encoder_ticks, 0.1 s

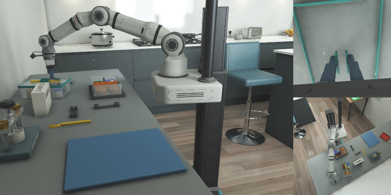R joints 17 64 52 0 64 -35, 753 -212 29, 0 0 -100, 31 -95 0, 22. Torso joints 552. Base. Camera 291 1267 383, -7 -95 -32, -100 7 -2
2242,2777,2643,2049,2772,1651,22,552,0,0,2048

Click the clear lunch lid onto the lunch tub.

2243,2761,2643,2049,2788,1650,16,552,0,0,2048
